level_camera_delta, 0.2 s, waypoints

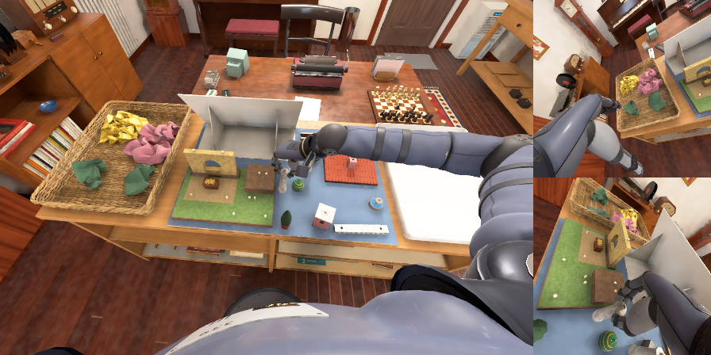R 57 548 390, 0 100 0, -82 0 57, 18, tips 15 29 124, 23 62 125, 6 62 125, -10 41 59, -21 40 53. L -523 242 178, 0 100 0, 20 0 -98, 96, tips 15 12 123, 21 -106 124, 4 -106 125, -13 -107 122, -28 -104 102. Base. Head -11 56. Camera 707, 0 83 56, 100 0 0

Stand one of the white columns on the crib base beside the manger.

R495479496500502500485t501514496i499495498m500494497r500500498l500501498 L500500500 B500500500 E499500
